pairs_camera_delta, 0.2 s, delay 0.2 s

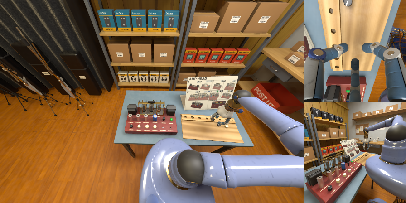R 458 129 723, -1 61 79, -50 68 -53, 32, tips 0 -24 147, 21 12 146, -21 12 147. Base. Head 0 52. Camera 795, 0 -61 -79

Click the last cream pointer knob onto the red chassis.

position x=+100 y=+7 z=+16 rotation rx=-0.1 ry=+8.5 rz=+9.8 grip=-1 thumb thumb_x=+0 thumb_y=+0 thumb_z=+0 index index_x=+1 index_y=+0 index_z=+0 middle middle_x=+0 middle_y=+1 middle_z=+0
